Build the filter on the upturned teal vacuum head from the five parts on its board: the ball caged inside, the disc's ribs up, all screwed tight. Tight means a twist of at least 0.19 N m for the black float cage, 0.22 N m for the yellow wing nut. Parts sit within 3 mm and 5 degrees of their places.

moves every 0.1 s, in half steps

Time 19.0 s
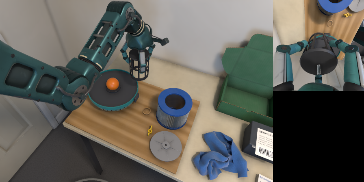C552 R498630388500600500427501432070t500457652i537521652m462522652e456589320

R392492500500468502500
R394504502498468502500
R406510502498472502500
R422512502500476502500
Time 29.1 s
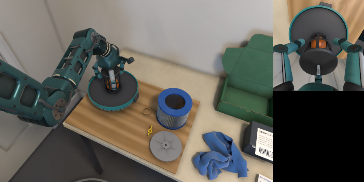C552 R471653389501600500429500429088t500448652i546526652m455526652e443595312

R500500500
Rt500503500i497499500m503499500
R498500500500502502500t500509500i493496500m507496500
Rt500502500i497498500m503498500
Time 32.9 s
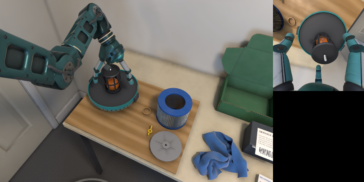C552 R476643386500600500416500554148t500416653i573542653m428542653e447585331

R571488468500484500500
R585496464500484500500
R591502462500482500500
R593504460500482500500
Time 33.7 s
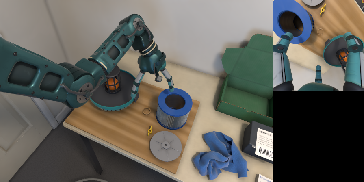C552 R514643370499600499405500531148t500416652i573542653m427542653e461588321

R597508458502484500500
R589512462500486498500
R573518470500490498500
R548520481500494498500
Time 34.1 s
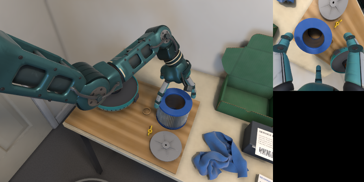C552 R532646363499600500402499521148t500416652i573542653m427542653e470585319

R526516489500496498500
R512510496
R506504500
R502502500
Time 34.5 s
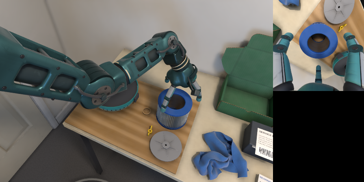C552 R536648361499600500402500519148t500416652i573542653m427542653e472584319

hold
hold
hold
R498518498
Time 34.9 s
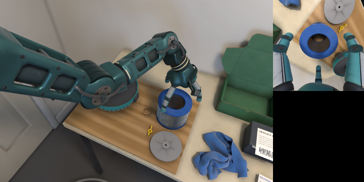C552 R536649361500600500402500519148t500416652i573542653m427542653e472584319

R498536496
R500540496
R502532498
R500518500
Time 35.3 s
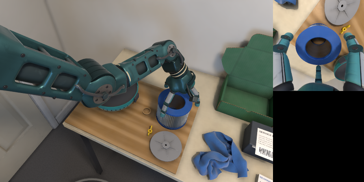C552 R536656361500600500402500519148t500416652i573542653m427542653e473583319

R498508500
hold
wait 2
Rt500504501i497498500m502499500
Rt500510501i492496500m507496500
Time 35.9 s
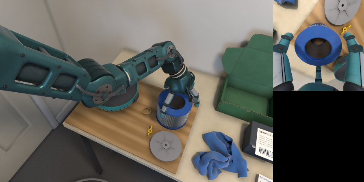C552 R536657361500600500402500519148t500417652i572542653m428542653e473583319

Rt500512500i490494499m509495499
Rt500510499i491495499m509495499
Rt500500501i499499501m502499501
Rt500507503i488493504m514492504
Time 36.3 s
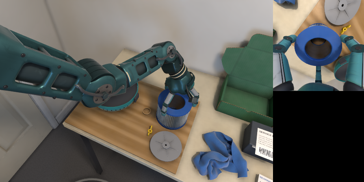C552 R536657361500600500402500519133t500426652i564537652m435538652e473583319

Rt500519504i474485504m528484504
Rt500525502i467481501m535480501
Rm534480501
hold
hold
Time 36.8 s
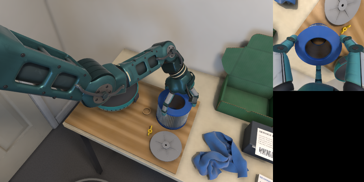C552 R536656361500600500402500519128t500428654i562536654m436537654e473583320

R500484498502498500500m534480501
R500460498502494500500
R500426502500492500500
R496402504500490500500
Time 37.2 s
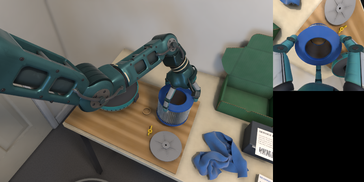C552 R536646361500600500401500515128t500428654i562536654m436537654e471585318

R492392506500488500500
R486392506500486500500
R478392510500486500500
R468394513500488502500
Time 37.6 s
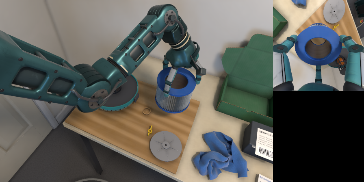C552 R532624362500600500400500505128t500428654i562536654m436537654e470586318

R456398517500488502500
R442406521500486500500
R427422530498486500500
R415436538498488502500
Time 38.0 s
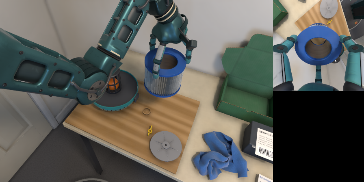C552 R519606367500600500400500496128t500428654i562536654m436537654e468584322

R407456540500488502500
R403474540500486500500
R399488542500486500500
R397496546500488502500
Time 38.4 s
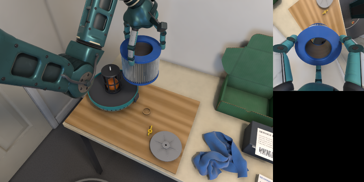C552 R499601376501600500401501486128t500428654i562536654m436537654e459585327

R397502546500488502500m534479501
R399502546500488502500
R405504542500488500500m534479501
R417506536500490500500m534479501
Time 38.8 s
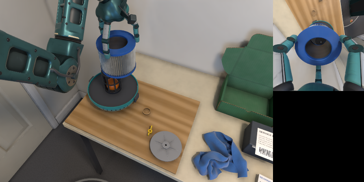C552 R478602385501600500403501478128t500428654i562536654m436537654e449585330

R438510523500492502500m534479501
R464508515500494502500m534479501
R484504508m534479501
R496500506m534479501
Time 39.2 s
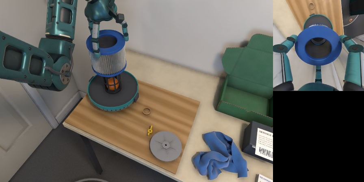C552 R471604388500600500403500474128t500428654i562536654m436537654e445586331

R500498502m534478501
Rm534478501
Rm534478501
Rm534478501
R500500500m534478501
R500514500m534478501
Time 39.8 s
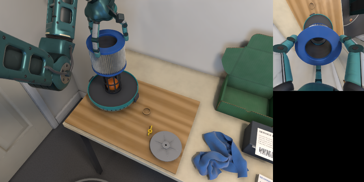C552 R471604388500600500403500475128t500428654i562536654m436537654e445585331

R500528502m534478501
R500536502m534478501
R502538502m534478501
R502542500t500523502m534478501
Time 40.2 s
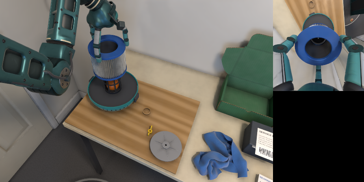C552 R471611388500600500403500474128t500428654i562536654m436537654e444587328

R500544498m534478501
R500556498m534478501
R500566500m534478501
R502572500m534478501
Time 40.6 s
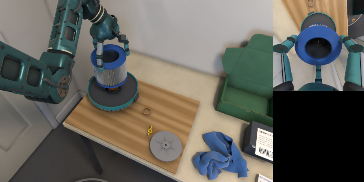C552 R471623388500600500403500475128t500428654i562536654m437537654e444590324

R502570502m534478501
R500564500m534477501
R498552500m534477501
R498536500m534477501
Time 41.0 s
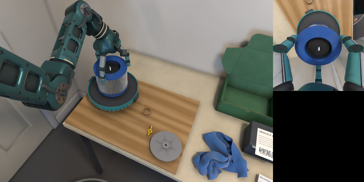C552 R471636389499600500403499475128t500428654i562536654m437537654e443592320

R500522500m533477501
R500512500m533477501
R500506500m534477501
Rm534477501
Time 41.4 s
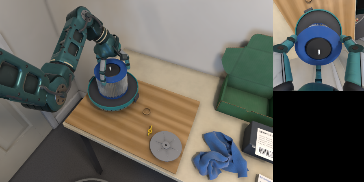C552 R471640389500600500403500475128t500428654i562536654m436537654e443592320

Rm534477501
Rm534477501
Rm533477501
R502502500t500517502i477486502m525482502
Rt500506501i492495502m508494502
R502500498t500499500i501500500m499500500
Rt500499500
R500498498t500498500i501501500m499501500
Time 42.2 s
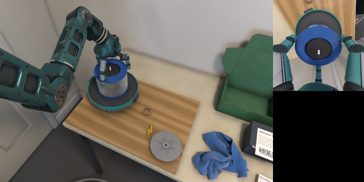C552 R471640389500600500403500475133t500426654i563537654m434538653e443592320

Rt500498500i502501500
R502494498t500493500i505503501m496502501
R506484494500504500500t500492499i507504499m494503500
R512470488500506500500t500494499
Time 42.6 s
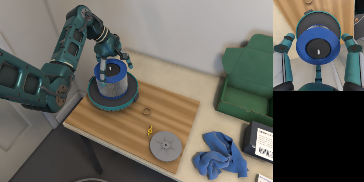C552 R472639388500600500403500476145t500419654i569540654m429541654e443592320

R527462471500510500500t500497499i503502499m498501499
R543462451500514500500i502501499
R559468431500516500500i502501499
R568476421498518500500
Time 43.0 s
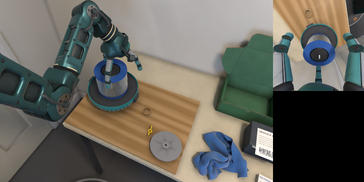C552 R482631376500600501401500486148t500416653i572542653m428542653e445594315

R572484416498518500500
R570490418500518500500
R568496419500518500500
R568500421498518500500
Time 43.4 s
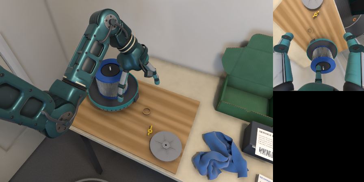C552 R497629359499600501400499499148t500416653i573542652m427542653e449596307

R568506421498518498500
R568512419498518498500
R566522419498518500500
R564528423500518500500
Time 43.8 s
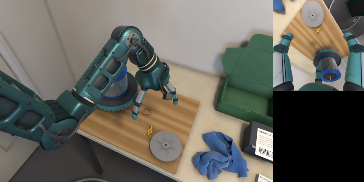C552 R511632342499600500401499513148t500416653i573542652m427542653e451597300

R561544431500518498500
R555560439498516498500
R547572445498516498500
R537580449500518498500
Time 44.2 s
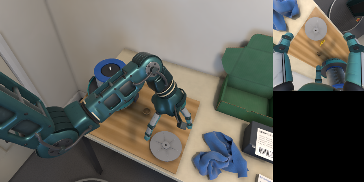C552 R522645329499600500403499525148t500416653i573542652m427542653e453598296

R527590459500518498500
R521596472500518498500
R514592486500516498500
R508580496500514498500
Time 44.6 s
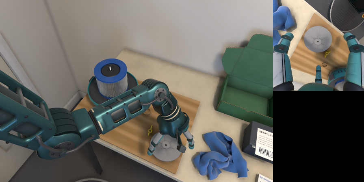C552 R526664324499600501407499537148t500416653i573542652m427542653e455597295

R504560500500510498500
R502536502500506498500
R500518502
R498508502
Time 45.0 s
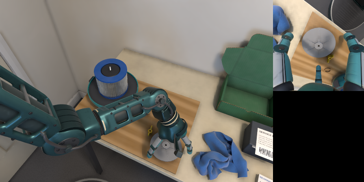C552 R527671324500600500409499540148t500416653i573542652m427542653e457597297

hold
hold
hold
R496520504t500501500i499500500
R494538506
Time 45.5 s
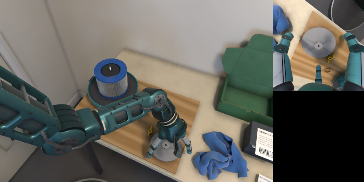C552 R526673324500600501408500540148t500416653i573542652m427542653e457596297

R496540504
R498530502500502500500
R500518502
R500510500
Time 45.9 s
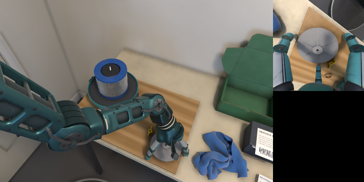C552 R526680325500600500409499541148t500417653i572542653m427542653e459596299

hold
hold
hold
R502500500t500505500i495497500m504497500
R504498500t500511500i490494500m509495500
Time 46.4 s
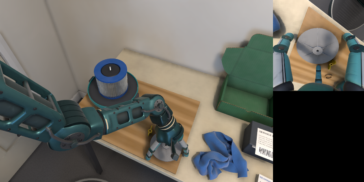C552 R526680325500600500409500541147t500418653i571541653m429541653e460595299

Rt500511500i490494500m510494500
Rt500508499i491495499m509495499
R500500500t500506500i497498500m509495500
Rt500505500i496498500m503498500
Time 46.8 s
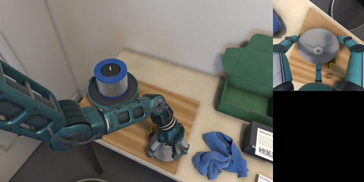C552 R526680325500600500409500541122t500430653i559534652m441534652e460595299

Rt500498501i494496501m504498501
Rt500505502i482490501m515492501
Rt500515502i473484499m526485500
Rt500521502i474485499m527485499
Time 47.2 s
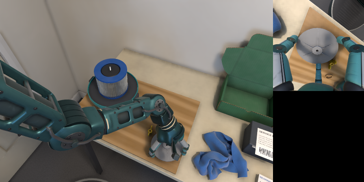C552 R526680325500600500409500541117t500429654i556532653m443533653e460595299

Rt500520501i475485499
Ri475485499
Ri475484499m525484499
Ri475484499m525484499
Ri475484499m525484499
Ri475484499m525484499
Ri475484499m525483499
Ri476483499m525483499
R500498500i476483499m525483499
R498482500i476483499m525483499
R498460502500498500500i476483499m524482499
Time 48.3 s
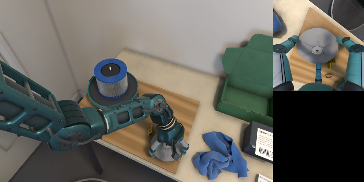C552 R526679325500600500409500541117t500430654i556532653m443533653e459596299

R496432506i476483499m524482499
R494412508500496500500i476482499m524482499
R488400516i476482499m524482499
R484398522500496502500i476482499m524482499
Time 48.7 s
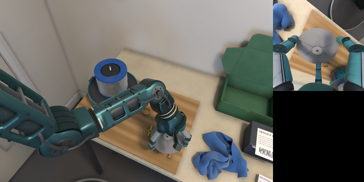C552 R525662327500600501408500539117t500430654i556532653m443533653e454597296

R479400528498496502500i476482499m524481499
R473404533498496502500i477482499m524481499
R465414545500496500500i477481499m524481499
R457424557i477481499m523481499
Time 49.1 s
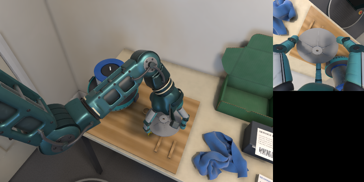C552 R519642334500600500407500537117t500430654i556532653m443533653e453597298

R447436567500496502500i477481499m523480499
R440450573i477481499m523480499
R434466579500496502500i477481499m523480499
R430478582i477481499m523480499
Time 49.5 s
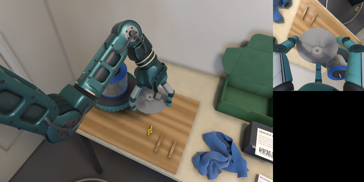C552 R507631349500600500406500534117t500430654i555532653m443533653e453596305

R426490582500496502500i477480499m523480499
R424498580i478480499m523480499
R426500578500496500500i478480499m522480499
R430498576i478480499m522480499
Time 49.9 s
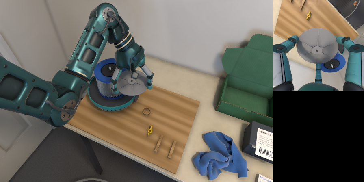C552 R493630363500600500405500532116t500430654i555532653m443533653e449594314

R432500577500496502500t500520501i478480499m522479499
R436504579500496502500i478480499m522479499
R440506575i479480499m522479499
R445506565502498500500i479480499m522479499
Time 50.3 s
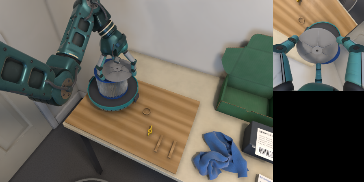C552 R477631381500600499405500530116t500430654i555532653m443533653e446589325

R461508545i479480499m522479499
R477510527502498502500i479480499m521479499
R490506512i479480499m521479499
R498502506t500521501i479480499m521479499
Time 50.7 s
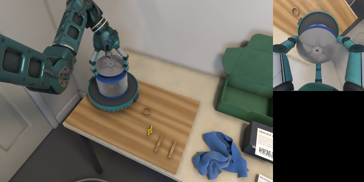C552 R471632388500600500404500529116t500430654i555532653m443533653e444587329

Ri479480499m521479499
Ri480480499m521479499
Ri480480499m521479499
Ri480480499m521479499
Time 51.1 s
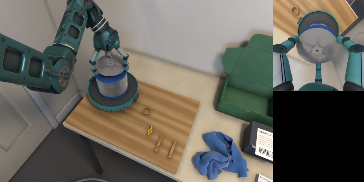C552 R471632389499600500404499529116t500430654i555532653m443533653e444587330

Ri480480499m521479499
R498504498i480480499m520478499
R494508498i480480499m520478499
R494508498t500522501i480480499m520478499
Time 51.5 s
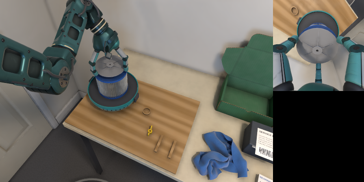C552 R470634388499600500404499529116t500430654i555532653m443533653e444587329

R496506500i481480499m520478499
R498506500i481480499m520478499
R498508500i481479499m520478499
R500510500i481479499m520478499
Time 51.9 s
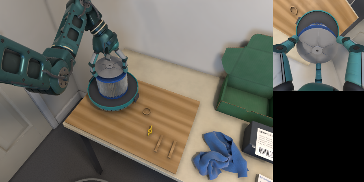C552 R470635388499600500404499529116t500430654i555532653m443533653e443587329

R500510500i481479499m520478499
R500510500i481479499m519478499
R500510500i481479499m519478499
R502508500i482479499m519478499
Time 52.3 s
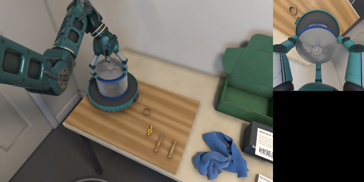C552 R470637388499600500404499529116t500430654i555532653m443533653e443587329

Rt500521501i482479499m519478499
Rt500518501i482479499m519477499
R500502500i482479499m519477499
Rt500519501i482479499m519477499
Rt500511501i489490501m511489501
Rt500501500i499499500m501499500
R500500500t500499500i501500500m499500500
R500498500t500499500i501501500m499501500
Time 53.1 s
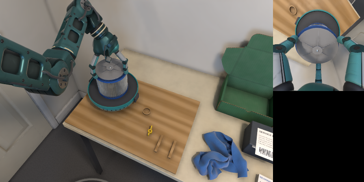C552 R470637388500600500404500529119t500429653i557533653m442533653e443587329

R500492500t500498500i501501500m499501500
R500484498t500498500i502501500m498501500
R500476498t500494500i508504500m493504500
R500474500t500496500
